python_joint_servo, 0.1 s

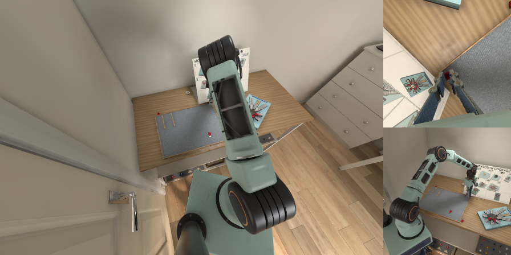R joints -30 62 -27 74 31 52 81, 620 151 59, 0 0 -100, -100 -9 0, 15. Torso joints 430. Base. Camera -14 150 731, 50 11 -86, 22 -98 0
arm.servo_j([-0.527, 1.074, -0.479, 1.283, 0.541, 0.909, 1.409])
arm.gripper.move(0.015)
torso.move(0.430)
base.move(0.000, 0.000, 0.000)

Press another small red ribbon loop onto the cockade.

arm.servo_j([-0.527, 1.071, -0.480, 1.282, 0.540, 0.914, 1.410])
arm.gripper.move(0.000)
